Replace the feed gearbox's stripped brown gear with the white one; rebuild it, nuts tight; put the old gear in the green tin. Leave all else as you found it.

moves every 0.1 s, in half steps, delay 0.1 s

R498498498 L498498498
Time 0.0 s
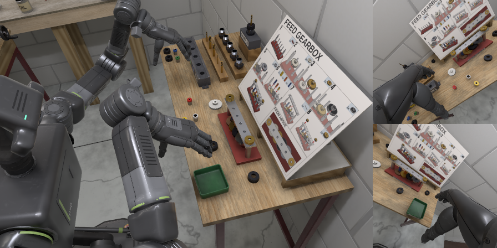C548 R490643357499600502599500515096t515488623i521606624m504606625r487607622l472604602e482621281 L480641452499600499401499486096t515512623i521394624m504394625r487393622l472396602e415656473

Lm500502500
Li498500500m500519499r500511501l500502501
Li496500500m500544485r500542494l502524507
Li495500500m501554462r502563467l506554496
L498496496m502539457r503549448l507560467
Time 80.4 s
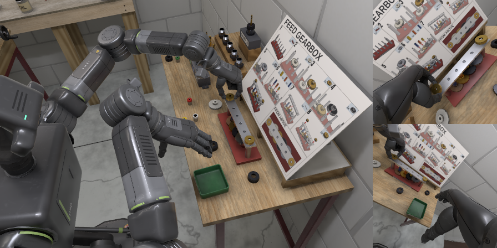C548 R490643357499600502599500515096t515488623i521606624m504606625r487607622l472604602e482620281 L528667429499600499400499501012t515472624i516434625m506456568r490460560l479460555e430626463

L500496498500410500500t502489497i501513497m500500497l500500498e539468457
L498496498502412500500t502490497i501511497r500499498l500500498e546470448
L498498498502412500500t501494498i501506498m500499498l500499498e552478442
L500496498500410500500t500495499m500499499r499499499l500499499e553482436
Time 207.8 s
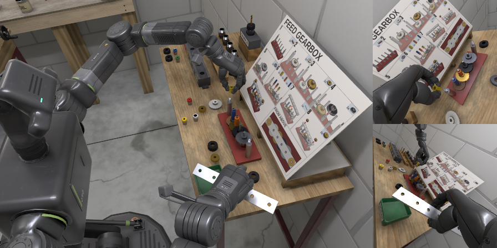C548 R519661339518593532551463578027t515525624i524566626m505567625r490543556l478542551e467640234 L528661433499600499404499529006t515465624i525444625m506443625r490457556l478458551e436629474

L488502575500494500500
L490500575500492500500
L490498577500492500500
L490502577500494500500
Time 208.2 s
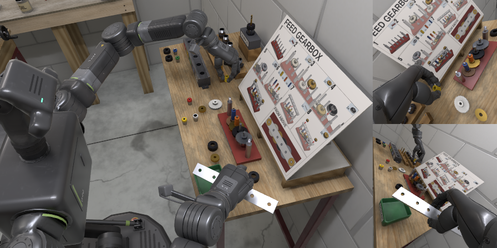C548 R519661339518593532551463578027t515525624i524566626m505567625r490543556l478542551e467640234 L526662450499600499403499524006t515465624i525444625m506443625r490457556l478458551e429632478

L490508575500494500500e479506512
L491522565e481508510
L492544545e485516509
L494560525
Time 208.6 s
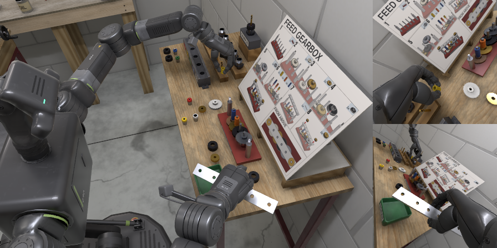C548 R519661339518593532551463578027t515525624i524566626m505567625r490543556l478542551e468641234 L524665465499600499402499521006t515465624i525444625m506443625r490457556l478458551e425634480

L497570510
L500566502
L500556498
L498544498
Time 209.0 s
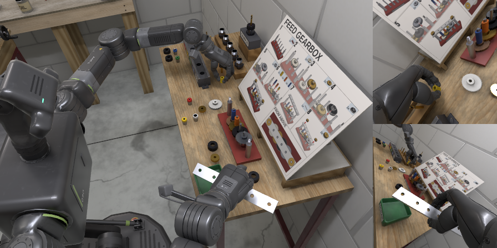C548 R519661339518593532551463578027t515525624i524566626m505567625r490543556l478542551e467640234 L524680467499600499402499521006t515465624i525444625m506443625r490457556l478458551e422639482

L498534498
L498524500
L498516500
L498508498
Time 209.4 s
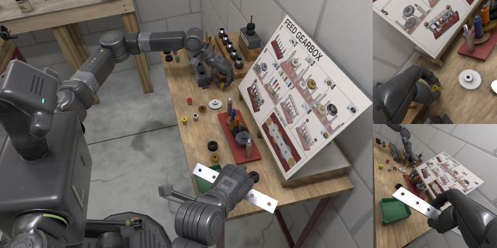C548 R519661339518593532551463578027t515525624i524566626m505567625r490543556l478542551e467640234 L524687467499600499402499521006t515465624i525444625m506443625r490457556l478458551e422641482

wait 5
L498496498
hold
L498496498
hold
hold
hold
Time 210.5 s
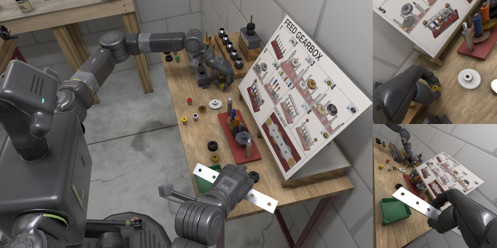C548 R519661339518593532551463578027t515525624i524566626m505567625r490543556l478542551e467640234 L524688467499600499402499521006t515465624i525444625m506443625r490457556l478458551e422642482

L498498498
L498500498
L498502498
hold
L498500498
L498500498
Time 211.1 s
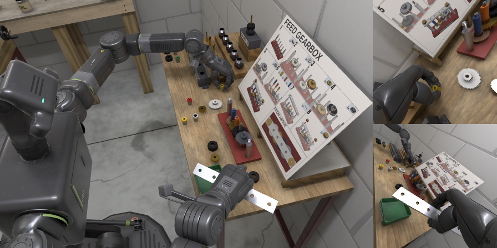C548 R519661339518593532551463578027t515525624i524566626m505567625r490543556l478542551e467640234 L524689467499600499402499521006t515465624i525444625m506443625r490457556l478458551e422642482

L498502498
hold
Ri498486496m501490497 L498500498t502490497i498507498
L498500498
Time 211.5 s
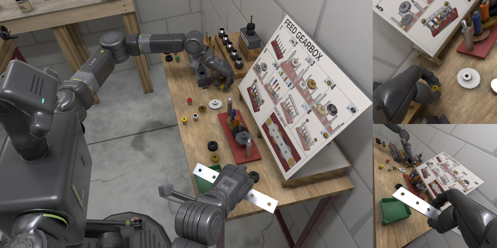C548 R519661339518593532551463578027t515525624i524566626m505567625r490543556l478542551e467640234 L524690467499600499402499521006t515465624i525444625m506443625r490457556l478458551e422642482

L498502498
L500502498
hold
L500500498
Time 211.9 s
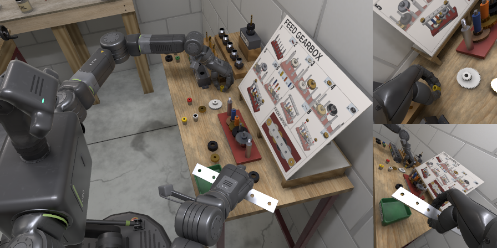C548 R519661339518593532551463578026t515525624i523566626m507567625r490543556l478542551e467640234 L524690467499600499402499521006t515465624i524444626m506443625r490457556l478458551e422643482

L498502498
L498498498
L498496500
hold
hold
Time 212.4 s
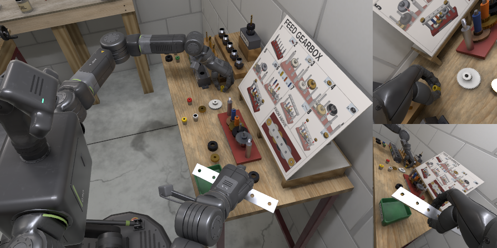C548 R519661339518593532551463578026t515525624i523566626m507567625r490543556l478542551e467640234 L524690467499600499402499521006t515465624i524444626m506443625r490457556l478458551e422643482

hold
L498498498
Lt502492497i498506498
Lt501496499i499502499m500501499
L498496498t500501500i500499500m500499500
hold
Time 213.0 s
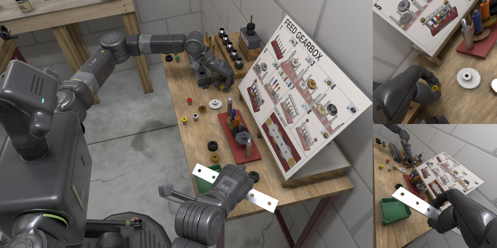C548 R519661339518593532551463578026t515525624i523566626m507567625r490543556l478542551e467640234 L524690467499600499402499521007t515465624i524444626m506443625r490457556l478458551e422643482

Lt500502500i500498500m500498500
L498496500t500502500i500498500m500497500
Lt500504500i500495500m500495500
Lt500507500i500491500m500493500r500501502l500501501
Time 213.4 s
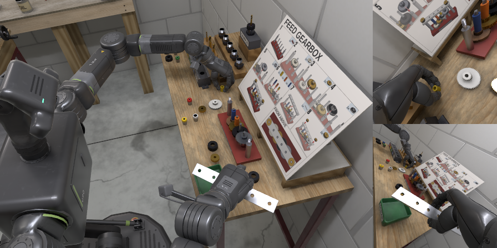C548 R519661339518593532551463578026t515525624i523566626m507567625r490543556l478542551e467640234 L524690467499600499402499521013t515468624i524441626m506439625r490457556l478458551e422643482

Lt500505500m500494500r500502506l501502505
Lr500501504l500501504
Lr500501506l501501506
Lr500501505
